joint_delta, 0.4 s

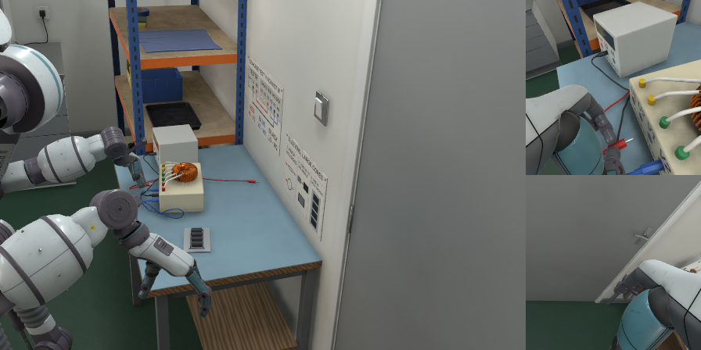R joints 63 55 -50 123 45 -86 55, 632 -221 1104, 0 0 -100, 100 0 0, 119, tips 21 -14 152, 30 130 154, 6 130 154. L joints -26 5 49 131 8 -88 89, 164 627 841, 38 -4 -92, 44 -87 22, 0, tips 25 -41 134, 28 -67 136, 8 -56 78. Torso joints 554. Base. Camera 1031 -1162 1974, -19 86 -48, 97 24 4

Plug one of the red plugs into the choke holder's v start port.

R500500500500500500500500t500500500i500500500m500500500 L497507498497506501495500t501493497i501507496m500500499 B500500500
